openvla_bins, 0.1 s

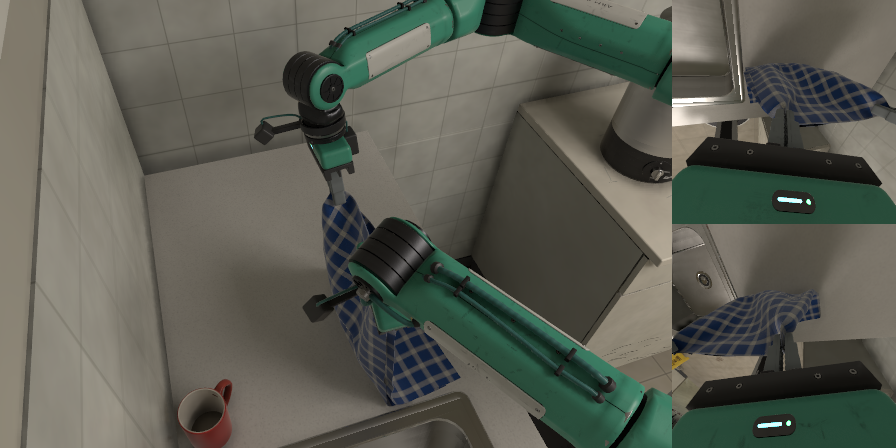R 3 -48 900, 16 74 65, -29 -59 75, 4. L 64 108 762, 2 33 94, -25 -91 33, 2. Camera 973, 1 -66 -75

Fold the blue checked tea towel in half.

117 139 135 127 122 134 1 119 139 135 124 117 131 0
